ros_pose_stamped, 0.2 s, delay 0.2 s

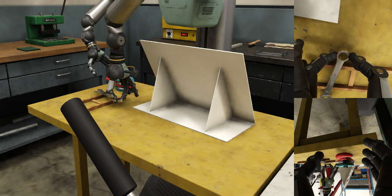R 378 -299 905, -11 67 -73, -99 -16 1, 79, tips 0 -49 145, 23 47 147, 0 48 146, -23 48 146. L 455 115 893, -2 0 -100, 92 39 -2, 21, tips 0 20 144, 23 -82 144, 0 -18 146, -23 -84 143. Base. Camera 864 1139 1263, -44 -84 -32, -89 46 0
right_pose: {position: {x: 0.3776, y: -0.2988, z: 0.9047}, orientation: {x: -0.707, y: 0.605, z: 0.281, w: 0.236}}
right_gripper: {position: 0.0792}
right_thumb: {thumb_x: 0.0000, thumb_y: -0.0492, thumb_z: 0.1447}
right_index: {index_x: 0.0230, index_y: 0.0475, index_z: 0.1466}
right_middle: {middle_x: 0.0000, middle_y: 0.0477, middle_z: 0.1464}
right_ring: {ring_x: -0.0230, ring_y: 0.0476, ring_z: 0.1465}
left_pose: {position: {x: 0.4552, y: 0.1150, z: 0.8927}, orientation: {x: -0.553, y: -0.833, z: 0.007, w: 0.007}}
left_gripper: {position: 0.0206}
left_thumb: {thumb_x: 0.0000, thumb_y: 0.0201, thumb_z: 0.1441}
left_index: {index_x: 0.0230, index_y: -0.0819, index_z: 0.1437}
left_middle: {middle_x: 0.0000, middle_y: -0.0182, middle_z: 0.1463}
left_ring: {ring_x: -0.0230, ring_y: -0.0844, ring_z: 0.1429}
base: {forward: 0.0000, left: 0.0000, turn_left: 0.000}

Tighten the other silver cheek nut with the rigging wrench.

right_pose: {position: {x: 0.3776, y: -0.2990, z: 0.9046}, orientation: {x: -0.707, y: 0.605, z: 0.281, w: 0.236}}
right_gripper: {position: 0.0799}
right_thumb: {thumb_x: 0.0000, thumb_y: -0.0494, thumb_z: 0.1447}
right_index: {index_x: 0.0230, index_y: 0.0476, index_z: 0.1465}
right_middle: {middle_x: 0.0000, middle_y: 0.0478, middle_z: 0.1464}
right_ring: {ring_x: -0.0230, ring_y: 0.0477, ring_z: 0.1465}
left_pose: {position: {x: 0.4542, y: 0.1153, z: 0.8889}, orientation: {x: -0.553, y: -0.833, z: 0.015, w: 0.001}}
left_gripper: {position: 0.0057}
left_thumb: {thumb_x: 0.0000, thumb_y: 0.0091, thumb_z: 0.1403}
left_index: {index_x: 0.0230, index_y: -0.0815, index_z: 0.1439}
left_middle: {middle_x: 0.0000, middle_y: -0.0006, middle_z: 0.1398}
left_ring: {ring_x: -0.0230, ring_y: -0.0894, ring_z: 0.1401}
